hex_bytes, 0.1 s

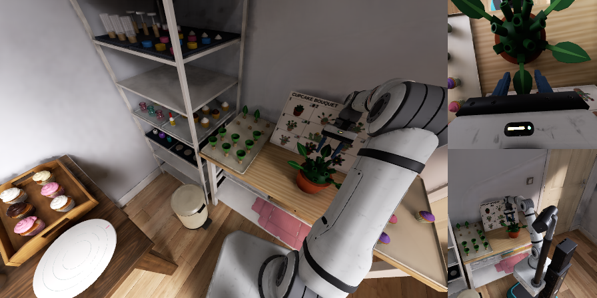R 454 500 439, -22 93 -31, -82 0 58, 52. Base. Camera 641, 0 74 68, 100 0 0

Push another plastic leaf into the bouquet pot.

7EE8487678317DA79987C800800800
